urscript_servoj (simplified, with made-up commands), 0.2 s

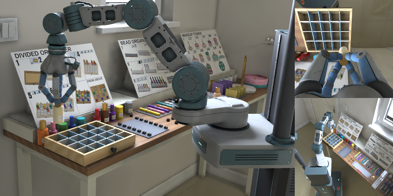R joints -21 39 33 74 1 73 -19, 648 -90 188, 0 -1 -100, 100 -1 0, 18, tips 0 -18 157, 18 0 157, 0 19 157, -19 0 157. Torso joints 589. Base. Camera 512 1222 589, -13 -95 -29, -99 12 5
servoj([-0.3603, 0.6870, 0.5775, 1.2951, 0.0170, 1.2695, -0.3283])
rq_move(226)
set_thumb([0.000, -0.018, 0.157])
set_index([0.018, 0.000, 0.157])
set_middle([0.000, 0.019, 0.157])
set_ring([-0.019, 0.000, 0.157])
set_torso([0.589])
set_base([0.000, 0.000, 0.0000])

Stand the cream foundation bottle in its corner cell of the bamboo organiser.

servoj([-0.3628, 0.6818, 0.5809, 1.2902, 0.0072, 1.2697, -0.3119])
rq_move(250)
set_thumb([0.000, -0.007, 0.151])
set_index([0.001, 0.000, 0.148])
set_middle([0.000, 0.001, 0.148])
set_ring([-0.003, 0.000, 0.148])
set_base([0.000, 0.000, -0.0003])
